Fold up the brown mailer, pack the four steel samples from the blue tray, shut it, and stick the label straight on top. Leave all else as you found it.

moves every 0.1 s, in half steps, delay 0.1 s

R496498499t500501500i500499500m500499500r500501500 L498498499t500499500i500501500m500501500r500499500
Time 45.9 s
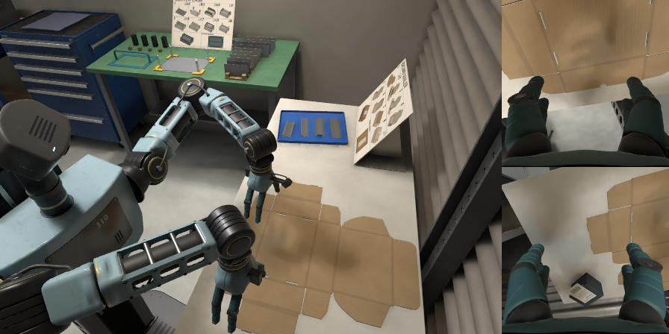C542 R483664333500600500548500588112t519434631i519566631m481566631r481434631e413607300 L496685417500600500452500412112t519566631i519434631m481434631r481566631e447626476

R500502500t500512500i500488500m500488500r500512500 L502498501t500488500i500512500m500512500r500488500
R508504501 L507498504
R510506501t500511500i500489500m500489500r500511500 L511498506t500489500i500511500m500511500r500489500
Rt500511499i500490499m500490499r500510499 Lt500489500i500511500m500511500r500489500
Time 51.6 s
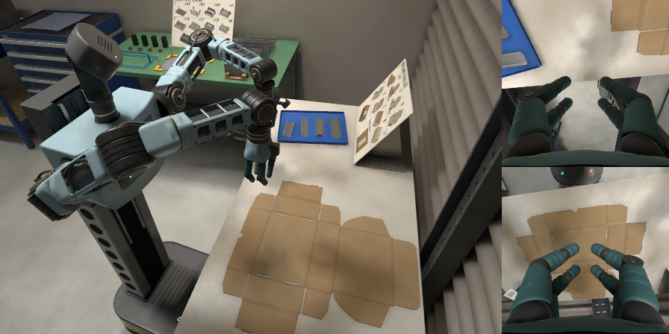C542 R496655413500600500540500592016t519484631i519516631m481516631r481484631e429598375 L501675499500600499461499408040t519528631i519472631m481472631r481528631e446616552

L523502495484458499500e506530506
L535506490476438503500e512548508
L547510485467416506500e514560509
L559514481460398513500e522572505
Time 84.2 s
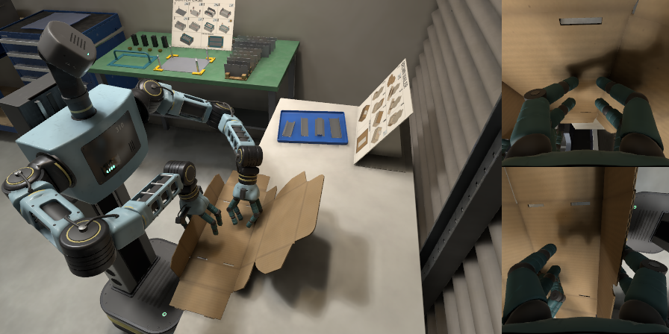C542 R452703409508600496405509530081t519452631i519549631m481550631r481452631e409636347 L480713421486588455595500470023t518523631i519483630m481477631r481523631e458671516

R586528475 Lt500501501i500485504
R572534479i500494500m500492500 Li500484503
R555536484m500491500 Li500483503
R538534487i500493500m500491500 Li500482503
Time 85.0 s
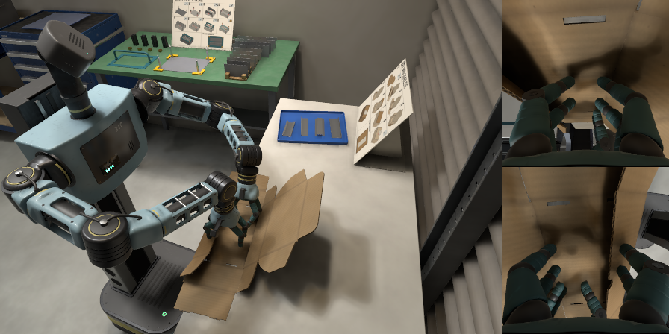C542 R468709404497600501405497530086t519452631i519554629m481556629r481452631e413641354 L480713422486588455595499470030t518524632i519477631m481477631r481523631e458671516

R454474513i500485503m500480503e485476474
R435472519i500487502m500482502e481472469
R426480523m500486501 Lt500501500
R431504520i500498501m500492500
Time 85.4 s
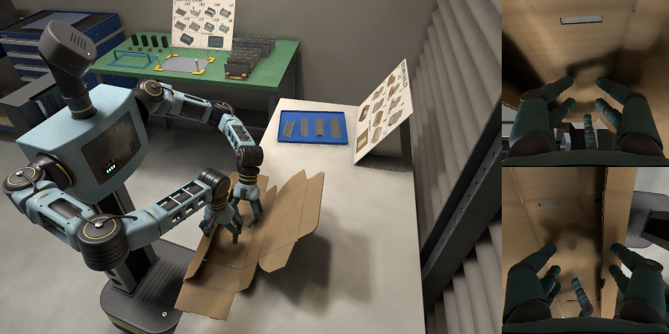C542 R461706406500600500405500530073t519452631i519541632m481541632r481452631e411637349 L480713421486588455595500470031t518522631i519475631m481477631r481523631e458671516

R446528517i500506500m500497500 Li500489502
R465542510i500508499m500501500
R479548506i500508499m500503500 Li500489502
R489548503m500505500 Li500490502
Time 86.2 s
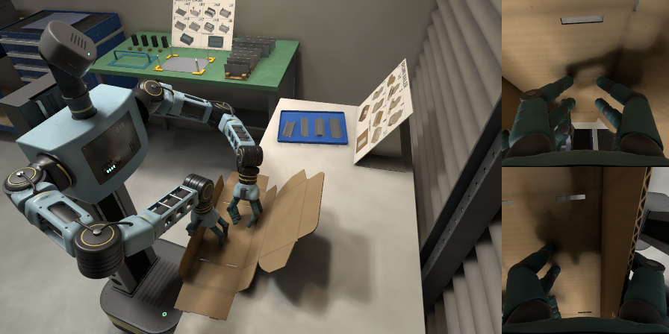C542 R452716409500600500405500530080t519452631i519548631m481545631r481452631e410642348 L480713422486588455595500470031t518523631i519476631m481477631r481523631e458671516

Rm500504500
Rm500503500r500499500
Lt500499500i500501500m500505499r500496499
Lt499494499i500510498m500511497r500489497
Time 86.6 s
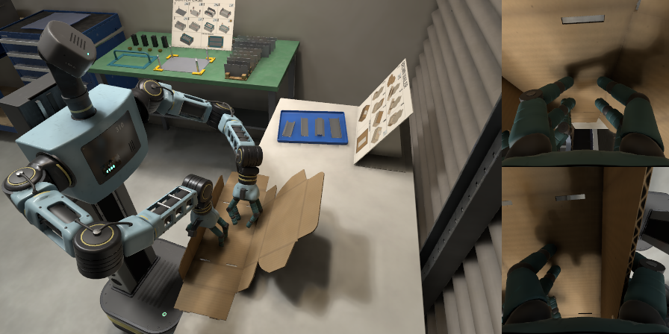C542 R452716409501600500405501531080t519452631i519548631m481549631r481452631e410642348 L480713421486588455595500470031t519524630i519476631m481477631r481523631e458671516

Lt499490497i500517495m500518494r500483494
L497494501t500492498i500514496m500512496r500488496
Rm500499500 L501470503t500505501i500501500m500495501r500505501
L498442514500498500500t500518503i500481503m500477504r500523504
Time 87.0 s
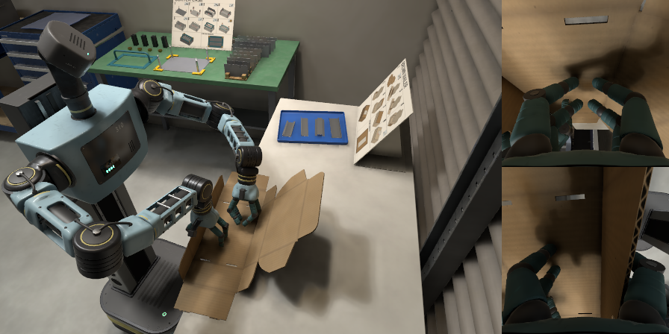C542 R452716409501600500405501531080t519452631i519548631m481550631r481452631e410642348 L479713422486588455595500470011t518516628i519488627m481491627r481509627e458671516

L491424535500494500500t500520503i500475504m500472504r500527504
Rr500498500 L483420562500492500500t500514501
Rt500500499m500498501 L472422588500490500500m500489500
Rm500498501 L458434613500492500500
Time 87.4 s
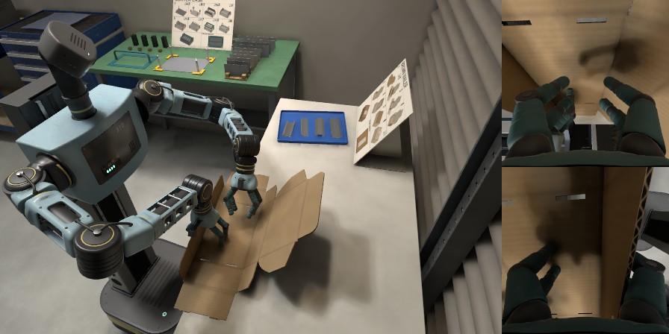C542 R452716409501600500405502531080t519452631i519548631m481549631r481453631e410642348 L478701428488588455596499473054t518536631i519466631m481466631r481534631e457666525

L440454630
R498506499m500499500 L429472639501498503500
Rt500500501 L423486637
Rr500498500 L430498621
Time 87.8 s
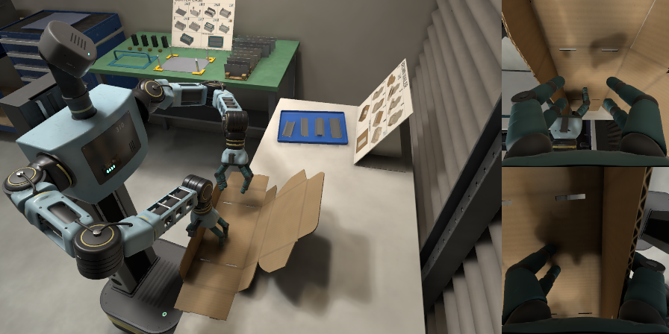C542 R452716409501600500405501531080t519452630i519548631m481548632r481452631e409642348 L471694445491588454597498477058t518537631i519463631m481463631r481537631e450658541

L447512594
Rr500498500 L471536564
L496564541
Rm500500499 L514574521
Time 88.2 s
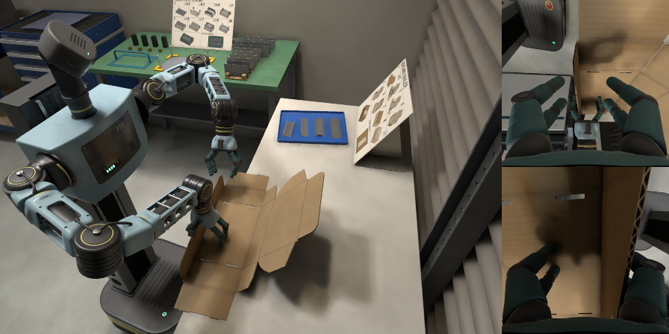C542 R452716409501600500405501531080t519452631i519548631m481547631r481452631e410642348 L462696463490588454597499477058t518537631i519463631m481463631r481537631e435639557

L529568509
L544546493
Rt500499500 L565524474
L574508452e550580449
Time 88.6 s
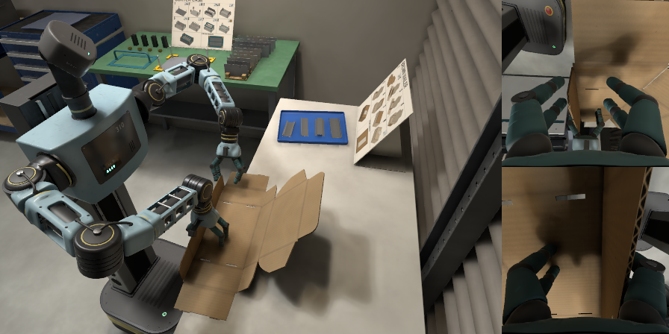C542 R452716409501600499405501531080t519452631i519548631m481548630r481451631e410642348 L467707465488588454597500476058t518537631i519463631m481463631r481537631e438646555

L569502427
Rr500501500 L546500408
Rm500501501 L517500394m500502500
L482498398m500503500
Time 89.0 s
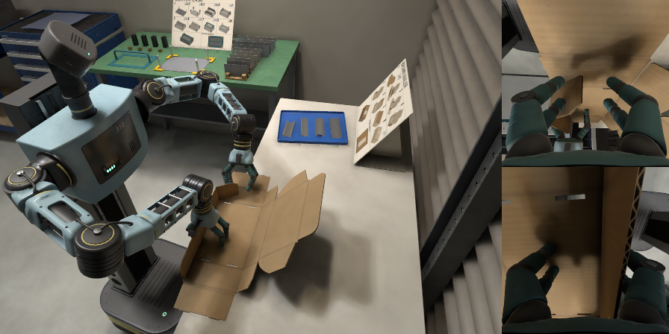C542 R452716409501600499405502531080t519452631i519548631m481548630r481450631e410642348 L477708454488588454597501476058t518537631i519463631m481461631r481537631e447660543

Rr500502501 L449498410
L435498433
Rt499500501m500499500r500503501 L435498454
L465498478
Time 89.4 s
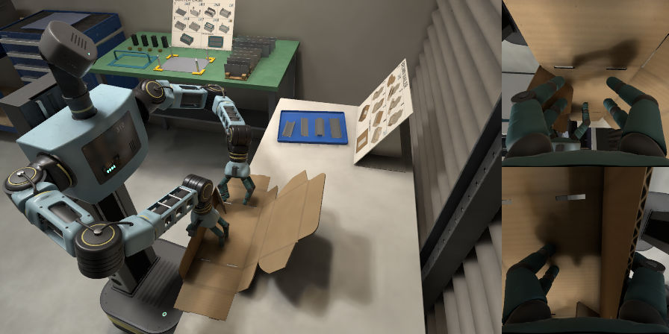C542 R452716409502600499405502531080t519451631i519548631m481549631r481450631e410642348 L470708440489588455597500476058t518537631i519463631m481464631r481537631e451665536

L507498504
Ri500499500m500498500 L542500528m500499501
Rt500506500i500491500m500490500r500510500 L560500548
Rr500509500 L563498572
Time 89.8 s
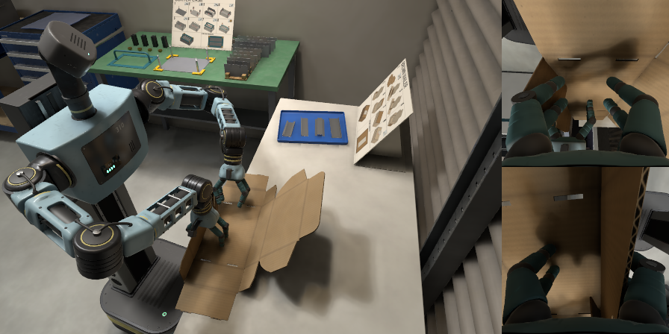C542 R452716409502600500405502530081t518451631i519548631m481548631r481451631e409642348 L470707440489588455597500476058t518537631i519463631m481465631r481537631e451665536

Rt500507500i500492500r500509500 L561498599503500499500m500499500
Rt500508500i500493500m500493500r500510500 L559496617505500497500
Rt500509500i500494500m500494500r500511500 L563494620509500499500
Rt500509500i500495499m500494500 L569496601513500500500
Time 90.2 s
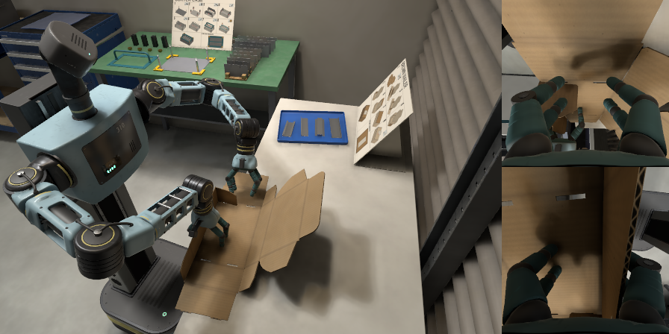C542 R452716409502600500405502530067t518455631i519538631m481538631r481456631e409642348 L482707456489589455597500476058t518537631i519463631m481463632r481537631e446657546

Rm500496500 L578504573514502502500
Rt500506500 L586512540517504505500
Rm500498500r500505500 L590520514518506510500
Rt500504500i500501500m500499500r500504500 L578520487518506510500
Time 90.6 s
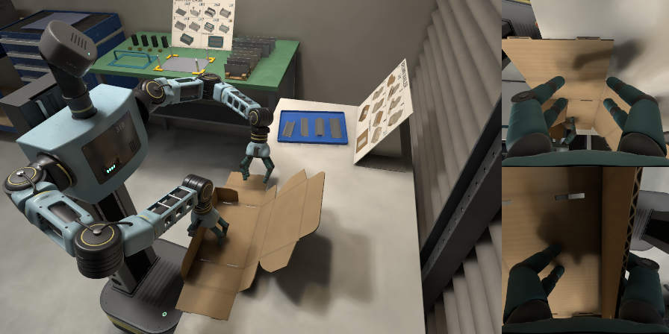C542 R452716409502600499405502530059t518459631i519534631m481536631r481459631e409642348 L495708468487592462597504475058t518537631i519463631m481463631r481537631e449658542

Rt500503500i500502500 L551516464
Rm500500499r500503500 L521508448510502503500
L495500442506500502500
Rt500502500r500502500 L474488450505496504500
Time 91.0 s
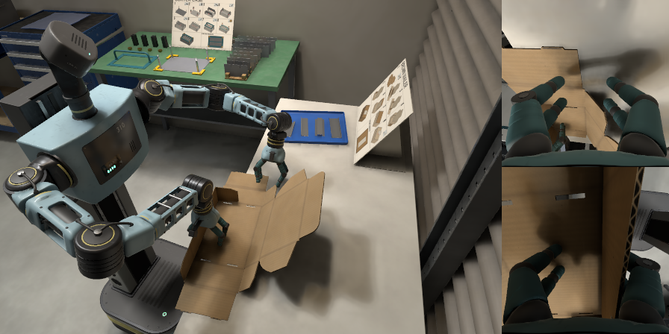C542 R452716409502600499405502530060t518460631i519536631m481537631r481459631e409642348 L503711464482593469596510473058t518537631i519463631m481463631r481537631e456662531

Ri500501500 L455474469506490508500
Rm500500501 L445464483511480512500
L442460486517466518500
L443462480524454518500
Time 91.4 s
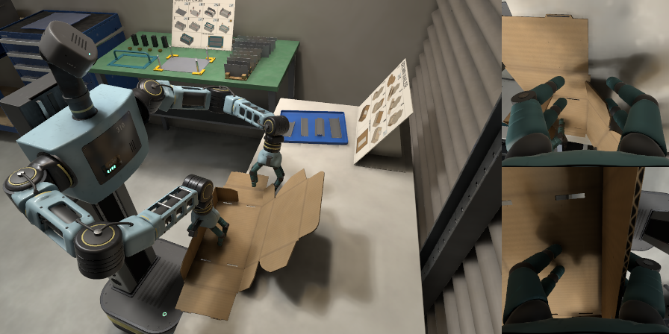C542 R452716409502600499405502530061t518459630i519536631m481538631r481459630e410642348 L497707459480594471597515481058t518537631i519463631m481463631r481538631e456661531

L449468469528444519500
L453472462529438515500
L458476460529434513500r500498500
L462480454528432511500
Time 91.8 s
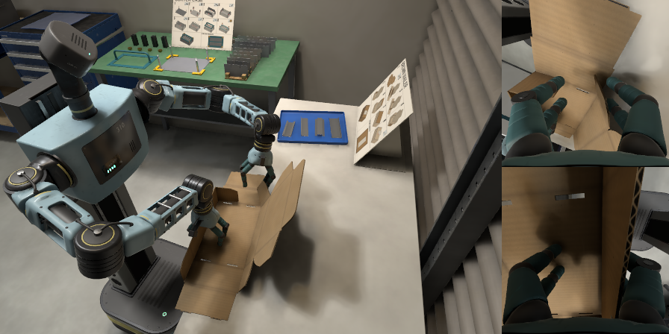C542 R452716409502600500405502530061t518459630i519537631m481538631r481459630e410642348 L489702454478595479596525515058t518537631i519463631m481463631r481539631e458661528

L467484452527430508500r500497500
L473488447525428506500
L475490446524428503500
L478494443521430498500r500496500
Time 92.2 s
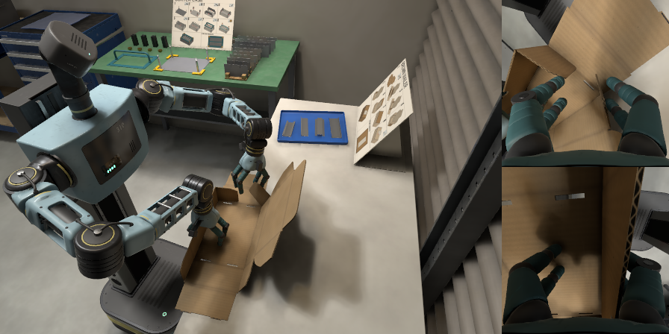C542 R452716409502600499405502530061t518459630i519537631m481538631r481459630e410642348 L484699447481597486581524554058t518537631i519463631m481463631r481538631e461662521

L479498435520434496500
L483500436516446495500
L486502443510458495500
L496506474504478499500
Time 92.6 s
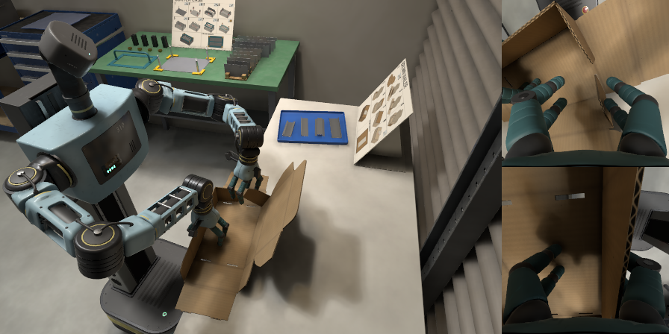C542 R452716409502600500405502530061t518459630i519537631m481538631r481459630e410642348 L481699437487599491557515581058t518537631i519463631m481463631r481537631e463663511

L508508515498496506500
L522512555493512510500
L534516586489520515500
L539518596486524517500
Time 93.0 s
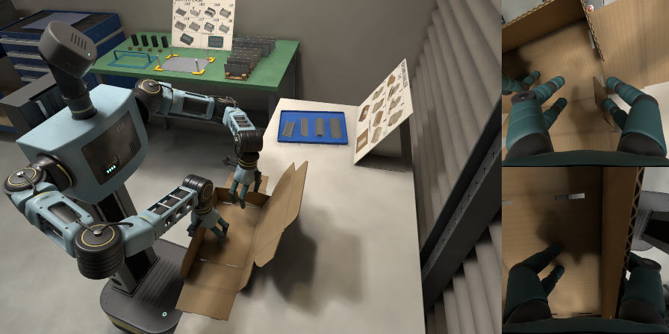C542 R452716409502600500405502530061t518459630i519537631m481538631r481459630e410642348 L482701440484598490554517583058t518537631i519463631m481463631r481536631e462663516

L536516593486522517500r500501500
L526512571490518512500r500502500
L514506542
hold
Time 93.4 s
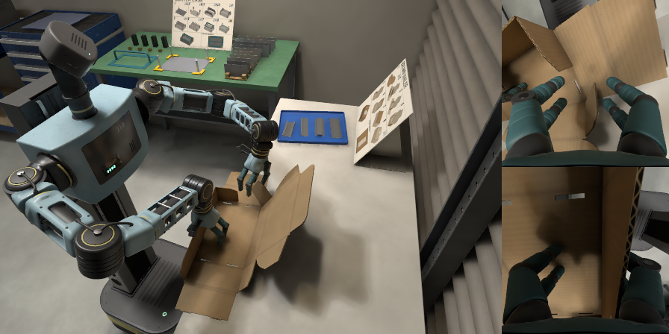C542 R452716409502600499405502530061t518459630i519537631m481538631r481459630e409642348 L488703453475596485561528574058t518537631i519463631m481463631r481536631e459662525

hold
hold
hold
Lm500515500r500486500
Lm500514500r500485500
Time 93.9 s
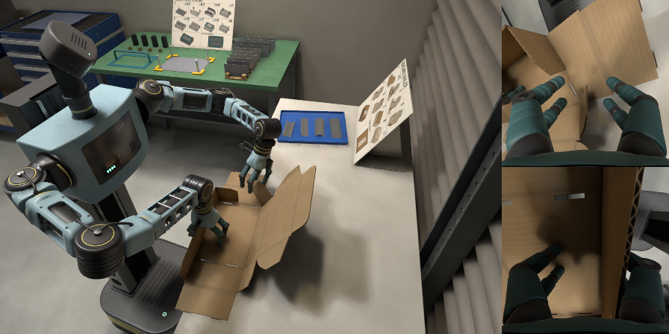C542 R452716409502600500405502530061t518459630i519537631m481538631r481459630e410642348 L488704455474595485562528573058t518537631i519463631m481465632r481535631e459662525

Lm500514500r500481497
Lm500511499r500481495
Lr500482494
Lr500482493
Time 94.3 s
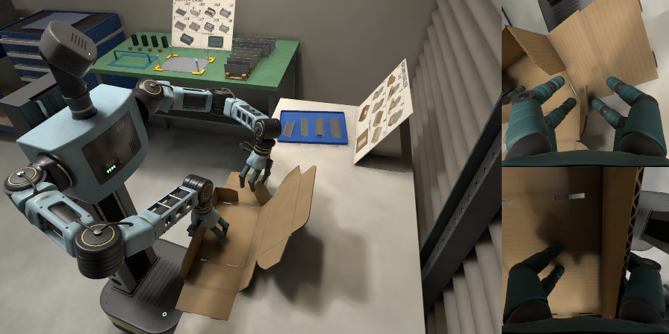C542 R452716409502600500405502530061t518459630i519537631m481538631r481459630e410642348 L488704455474596485562528573058t518537631i519463631m481481631r481512627e459662525

Lr500483492
Lr500484490
Lr500485489
Lr500486489
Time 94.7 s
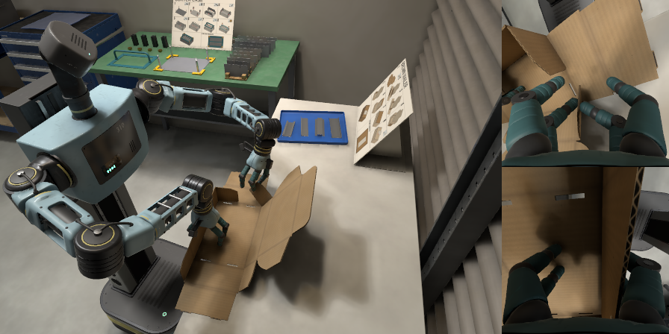C542 R452716409502600500405502530061t518459630i519537631m481538631r481459630e410642348 L488704455474595485562528573058t518537631i519463631m481482631r481498621e459662525

Lm500504500r500486488
Lm500509499r500487488
Lm500514498r500487487
Lm500516497r500487487
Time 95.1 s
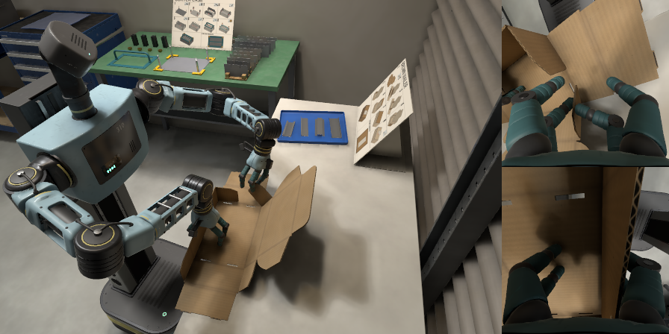C542 R452716409502600500405502530061t518459630i519537631m481538631r481459630e410642348 L488704455474595485562528573058t518537631i519463631m481478633r481492617e459662525

L495498496504496501500
L492494491509488505500
L488492486513478506500
L485490483517474507500
L483490480518470508500
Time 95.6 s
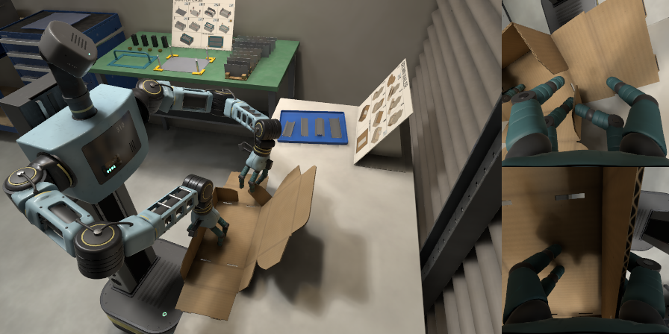C542 R452716409502600500405502530061t518459630i519537631m481538631r481459630e410642348 L487703453472595487555526579058t518537631i519463631m481478633r481491616e460662523

L483490476518468508500
L481490473517468507500e514488477
L481492469513466504500e513484479
L479494468512468502500e512484483
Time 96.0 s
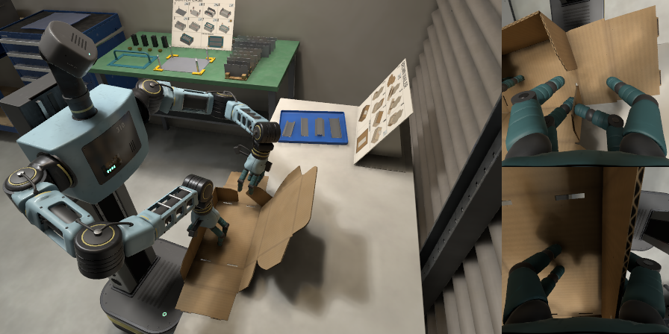C542 R452716409502600500405502530061t518459630i519537631m481538631r481459630e410642348 L485702450470595491539520590058t518537631i519463631m481479633r481491616e462661519

L477498467511470499500e507494483
L471506472509476490500e502506488
L464516476510484480500e497510495
L458526480509492471500
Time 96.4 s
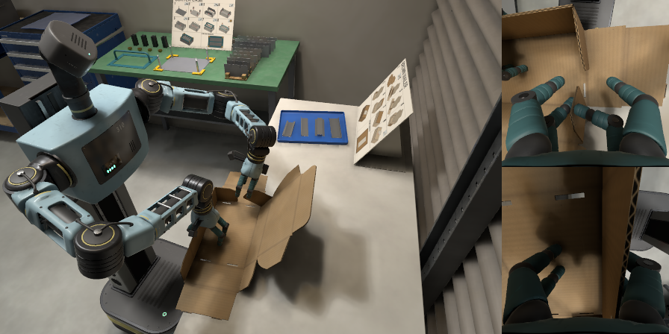C542 R452716409502600500405502530061t518460630i519537631m481538631r481460630e410641348 L481702445474596492524514596058t518537631i519463631m481479633r481491616e463661517

L459534483510496468500
L463536484510498468500
L469538484510500469500
L475532488507500477500m500517495r500489489
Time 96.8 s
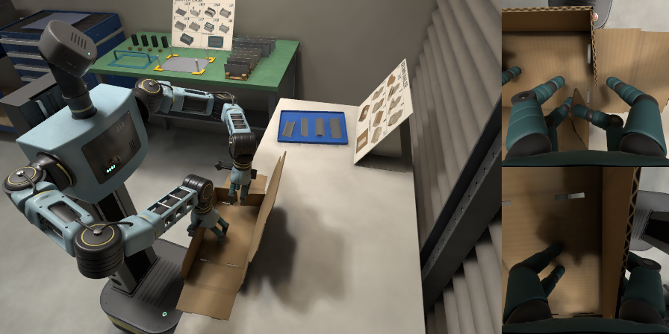C542 R452716409502600500405502530061t518460630i519537631m481538631r481460630e410641348 L476706443490599496522506597058t518537631i519463631m481478634r481490615e462662518

L484522491504502487500
L491512495504502495500
hold
hold
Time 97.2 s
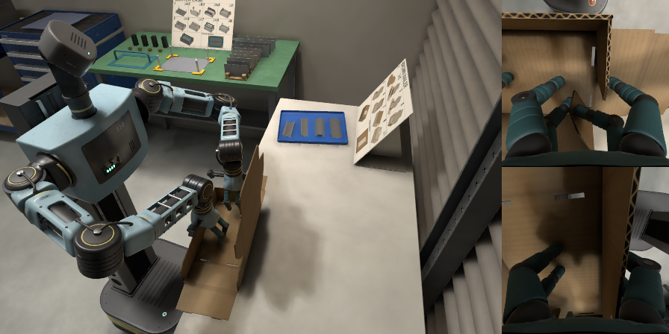C542 R452716409502600500405502530061t518460630i519537631m481538631r481460630e410641348 L474710441501600499522501598058t518537631i519463631m481476634r481491615e461663517

hold
Lt500483500i500515500
Lt500478500i500514500
Lt500472495i500514500
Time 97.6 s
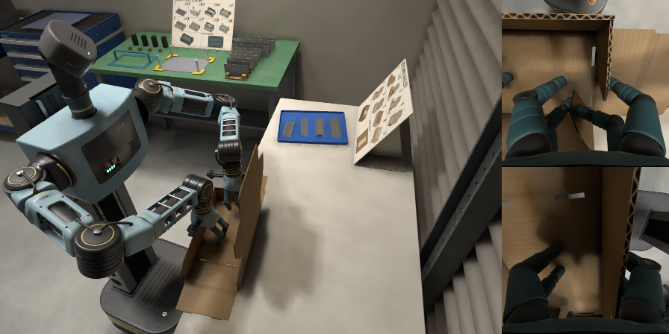C542 R452716409502600500405502530061t518460630i519537631m481538631r481460630e409641348 L474710441502600499521501598036t518524632i519472632m481476634r481491615e461663517

Lt500471489i500511499
Lt500473487
Lt500477488
Lt500480488i500503500
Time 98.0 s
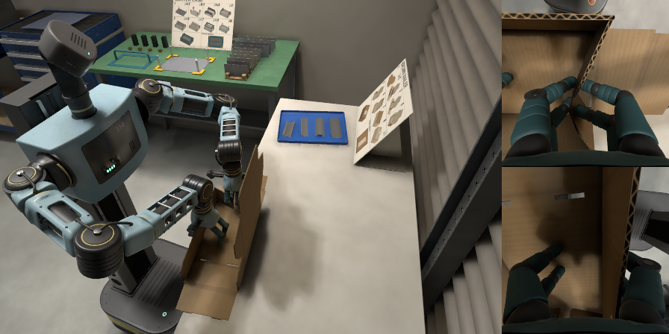C542 R452716409502600500405502530061t518460630i519537631m481538631r481460630e409642348 L474710441502600499522501598000t518495622i519479632m481476634r481491615e461663517

Lt500480486i500508499
Lt500480482i500515498
hold
hold
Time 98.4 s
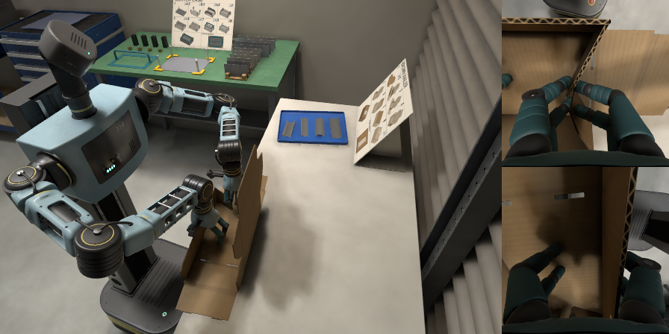C542 R452716409502600499405502531061t518460630i519537631m481538631r481460630e409642348 L474710442501600499522501597000t518488620i519473633m481477634r481491615e461663517

hold
R492492498501498503500t500505500i500496500m500494499r500507500 Li500519496
R487482496t500508500i500491500m500489499r500511500 Lt500485485i500520496
R473480487501494503500i500492500m500491499
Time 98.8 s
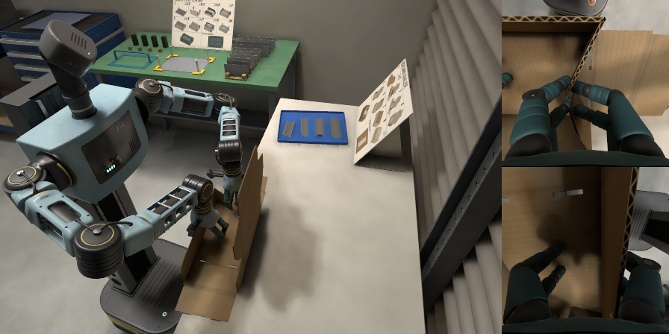C542 R451715409501600500405501530054t518464630i519534631m481534631r481465630e409641348 L474710441501600498523502597000t518486618i519472634m481477634r481490615e461663517

R456486480501492503500t500499500i500503500m500503500r500498500 Lt501488488i500522495
R442494471499490502500t500497501r500495501
R444500472499490502500
R462500482
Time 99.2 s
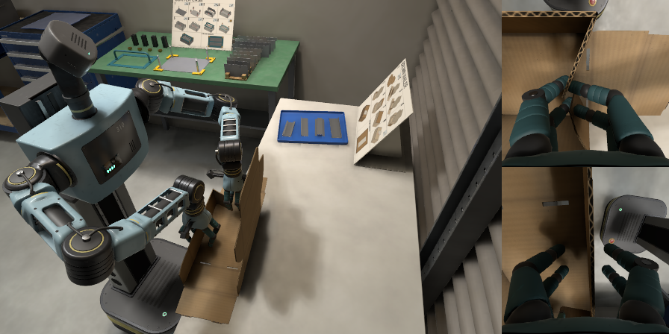C542 R444713405501600500403501526056t518463631i519535631m481535631r481464631e405640342 L474710441501600498523502597000t518485617i519471634m481477634r481490614e461663517

R480500491
hold
hold
hold
L498498499500500500500
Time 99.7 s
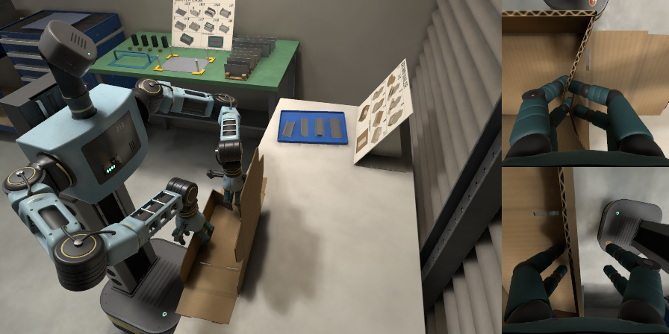C542 R442714404500600500403500524057t518463631i519536631m481537631r481463631e403640341 L474710441501600498523502597000t518485617i519471634m481477634r481490614e461663517

hold
hold
hold
hold
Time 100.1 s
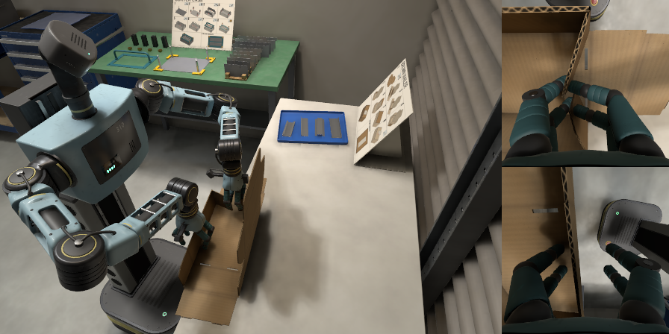C542 R442714404500600500403500524057t518463631i519536631m481537631r481463631e403640341 L473709441501600496522503597000t519485617i519471634m481477634r481490614e461663518

R476500488501496498500 L501506503508500501500
R456502480501494498500 L503510503512502502500
R455502484501498498500 L506510502512506502500
R468502496500506500500 L508510501508510501500
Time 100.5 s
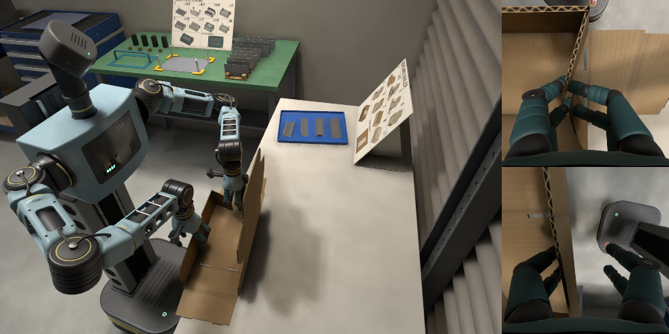C542 R437714402501600500403501522057t518463631i519536631m481537631r481463631e400639338 L473710441500600499523501597000t519485617i519471634m481476634r481490614e462663516

R484502510499510502500 L513510500506512500500
R491498514499512502500 L512510502506512500500
R503480509502510501500 L508518501506510502500
R513456500 L506524502
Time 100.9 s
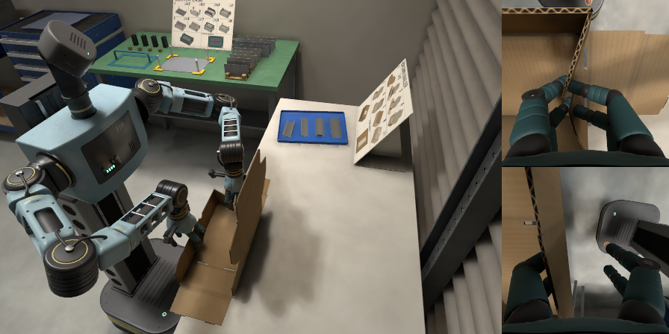C542 R435713404501600500404501528058t518462631i519536631m481537631r481462631e400640338 L475710441500600499530500595000t518484617i519471634m481476634r481490614e462663516

R521424486509502497500r500502499 L503524503
R522404476516500495500
R519402474521500494500
R514414477520500496500 L503516505
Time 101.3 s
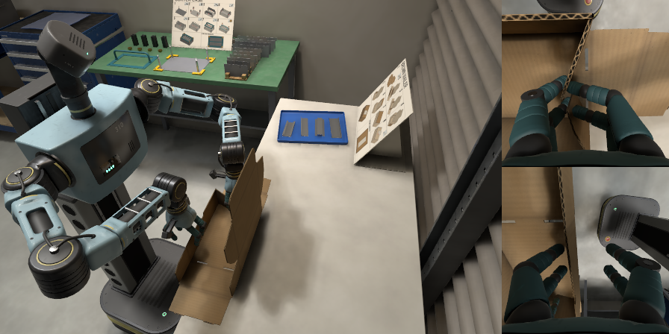C542 R438700401503600507404501529057t518463631i519536631m481537631r481464631e395635334 L475711440500600499531501595000t518483616i519470634m481474634r481489613e462663516

R509444486514500496500r500499500
hold
hold
hold
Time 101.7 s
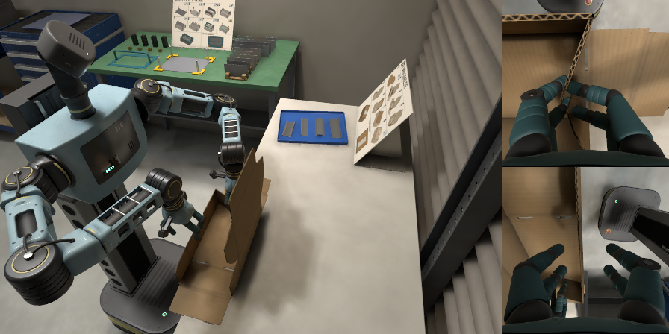C542 R439693399505599513404501529057t518463631i519536631m481537631r481463631e391633331 L475711440500600499531501595000t518483616i519470634m481474634r481489613e462663516

hold
hold
hold
R502500501
R503500503
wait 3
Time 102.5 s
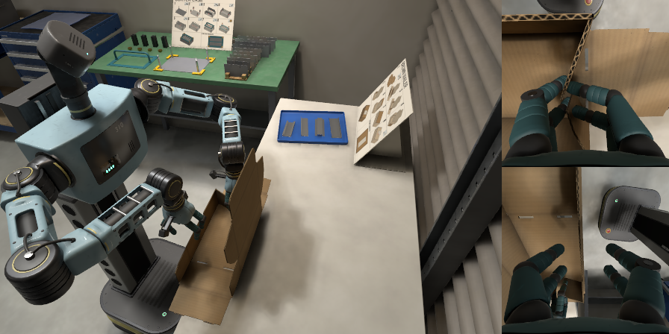C542 R439693399505599513404501529057t518463631i519536631m481537631r481463631e391633331 L475711440500600499531501595000t518483616i519470634m481474634r481489613e462663516

hold
R497500470511498499500
R493502437522498496500
R488502393537498491500
R483504367544498487500
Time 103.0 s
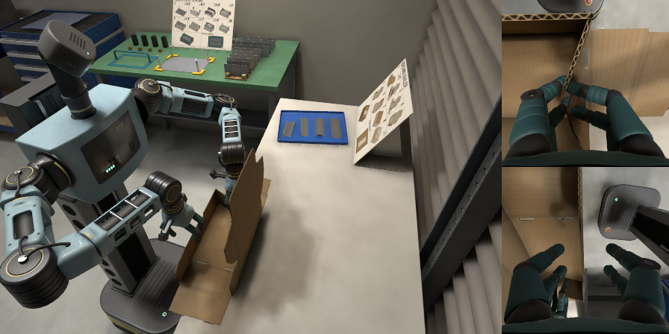C542 R439693394506598520404500528057t518463631i519536631m481537631r481463631e381636326 L475711440499600498531502595000t518483616i519470634m481474634r481489612e462663516

R485510367542498486500
R491522388535498490500
R499546422521498492500
R508568448512500495500e477516499
